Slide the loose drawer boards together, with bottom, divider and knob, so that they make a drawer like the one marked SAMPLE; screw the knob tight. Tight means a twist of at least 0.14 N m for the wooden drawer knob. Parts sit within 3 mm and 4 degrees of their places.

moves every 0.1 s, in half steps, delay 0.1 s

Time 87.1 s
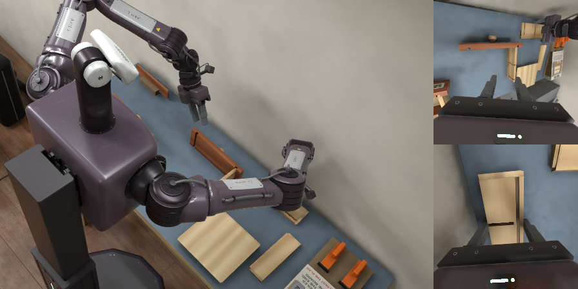C552 R601843460500600500431500427075e571735403 L522786496532586461555450434040e428696529

R496438501503498500500 L538500524500528500500
R482418503504494502500 L537500522500528500500
R456414511515482506500 L521498512500518500500
R426426521524468509500e508464441
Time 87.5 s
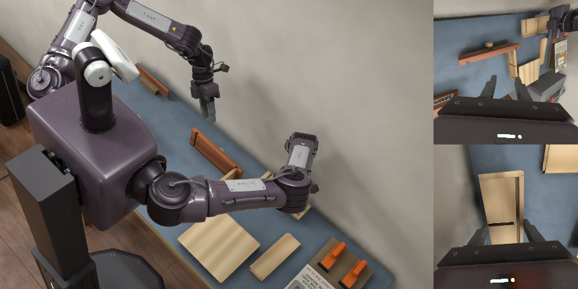C552 R600831461500600502433501426075e573729397 L530786501523586455541450424040e439695526

R400438530533458510500
R383446538540452510500
R380450541546452508500
R383452541549452505500
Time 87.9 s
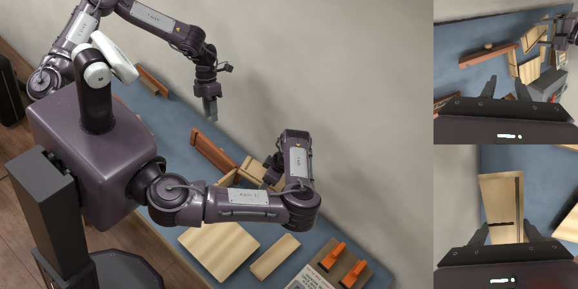C552 R577816468487595528461521410075e574725377 L531785501522586455539450423040e441696525

R383452541550452500500
R382450539550454497500e493512458
R381448538554458495500e492510463
R381448538556460491500e493514475
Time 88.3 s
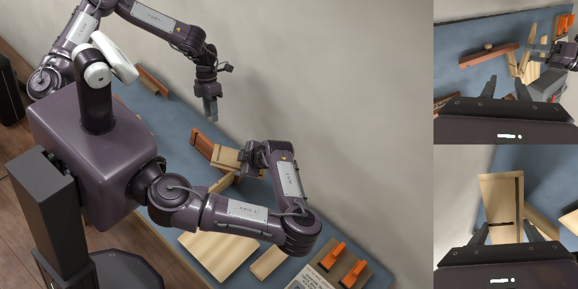C552 R555806475475582551489550414075e572727368 L531786501522586455539450423040e441696525

R382450537556464488500e495518484
R391458535555470486500
R415490527544478489500
R440524517531484491500
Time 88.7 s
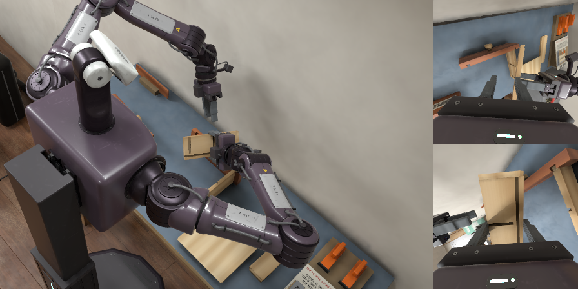C552 R530796483464560572515580442075e571730363 L531786501522586455539450423040e441696525

R467542510516492495500
R488542504
R496526498
hold
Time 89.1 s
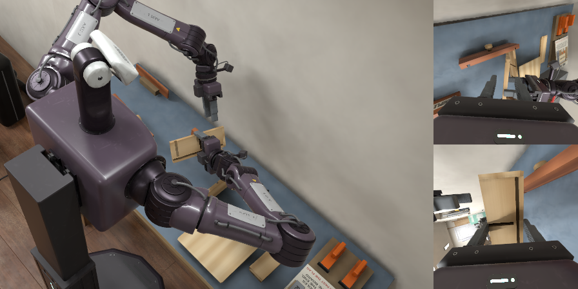C552 R522803486461550577523586455075e571736367 L531786501522586455539450423040e441696525

hold
hold
hold
hold
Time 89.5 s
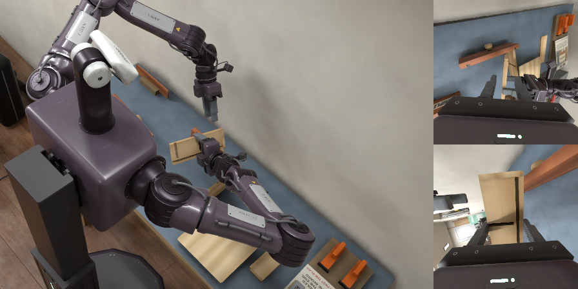C552 R522804485461550577523586455075e571737367 L531786501522586455539450423040e441696525

R498500501 L498500501
hold
L497498500
R497498500
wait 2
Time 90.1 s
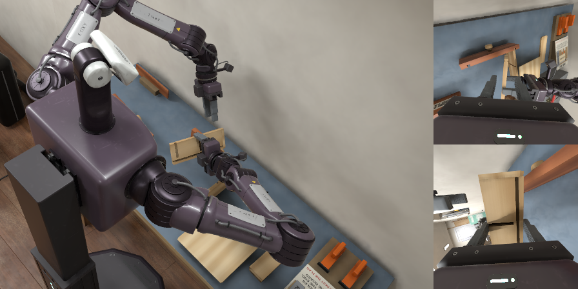C552 R522804486461550577522586455075e571737367 L531786501522586455539450423040e441696525

L498506497
L501516492
L504530485
L504538479
L506540478
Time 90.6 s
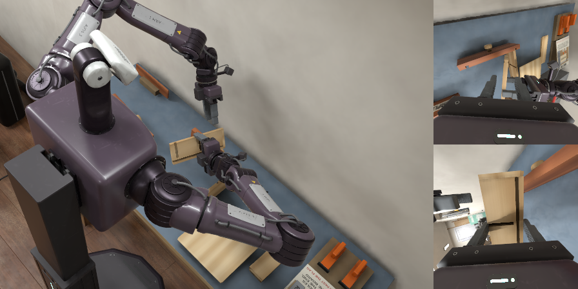C552 R522804486461550577523586455075e571737368 L532789500522586455539450423040e443698525

L507538480
L505530484
L503524488500498497500
L500516490
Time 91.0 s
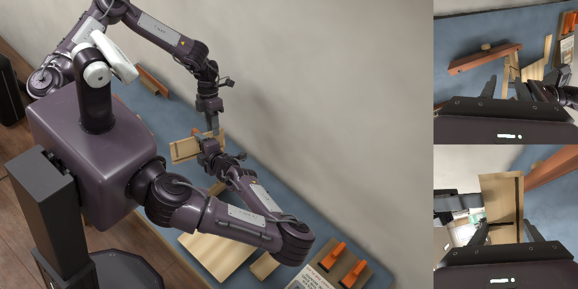C552 R522804486461550577522586455075e571737368 L534798495522586455539450423040e447702525

L500510493500500500500
hold
hold
hold
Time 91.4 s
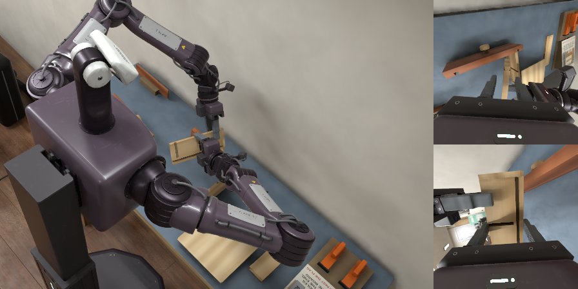C552 R522804486461550577522586455075e571737367 L535801494523586455539450423040e448704526

L496498498500500500460
hold
hold
hold
hold
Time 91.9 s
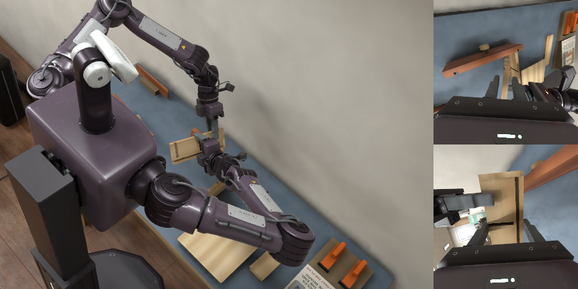C552 R522804486461550577522586455075e571737367 L535801494522586455540450423020e448704526

R497498500 L497498500
hold
hold
R497498500500500500515
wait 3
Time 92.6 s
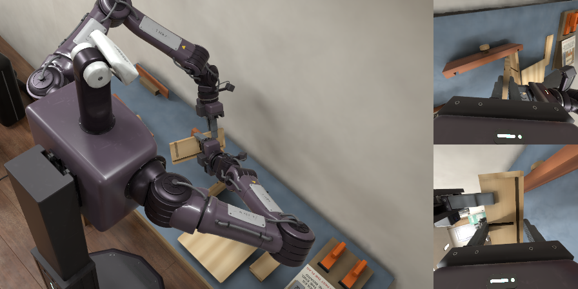C552 R522804486461550577522586455077e571737367 L535801494522586455540450423011e448704525

hold
hold
R501496494
R504490485
